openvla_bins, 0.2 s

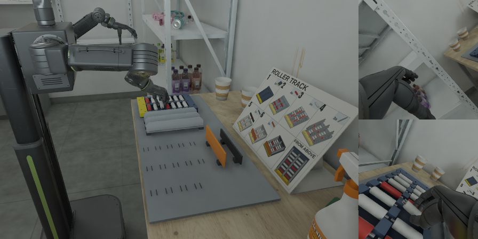R -86 -80 1215, 10 78 62, 97 -22 12, 13, tips 12 25 105, 20 50 106, 5 50 105, -9 35 47, -18 35 43. L -301 -469 1467, 30 80 52, -91 40 -9, 81, tips 13 10 103, 18 -89 104, 3 -90 105, -11 -90 102, -24 -88 86. Base. Camera 541, 0 -89 -46

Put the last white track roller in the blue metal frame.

129 131 126 121 129 127 0 128 128 128 128 128 128 128 128 128 128 128 128 128 128 128 128 128 128 128 128 128 255 128 128 128 128 128 128 128 128 128 128 128 128 128 128 128 128 128 128
